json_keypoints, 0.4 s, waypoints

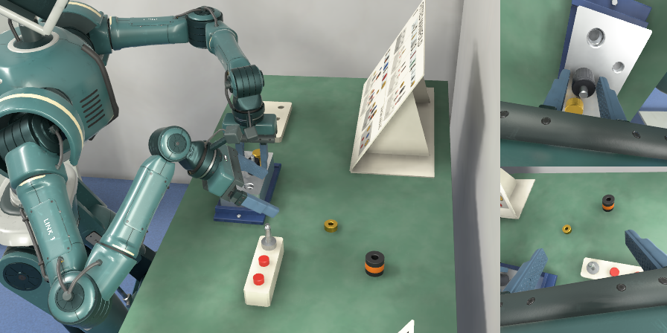R 467 -265 1035, 76 9 -64, 11 -99 0, 110. L 447 -42 940, 0 -1 -100, -98 20 0, 38. Base. Camera 460 -1263 1799, -1 82 -58, 100 -4 -8
{"right": {"points": [375.5, -275.2, 1111.7, 460.0, -200.2, 1035.2, 474.4, -329.4, 1034.9]}, "left": {"points": [446.9, -41.1, 1060.5, 418.1, -36.0, 940.5, 475.2, -47.8, 940.5]}, "base": [0.0, 0.0, 0.000]}

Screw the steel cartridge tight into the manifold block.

{"right": {"points": [375.2, -275.9, 1111.2, 459.4, -200.2, 1035.0, 475.0, -329.3, 1035.0]}, "left": {"points": [448.0, -31.8, 1102.4, 419.3, -26.5, 982.4, 476.3, -38.6, 982.4]}, "base": [-0.3, 0.2, 0.000]}
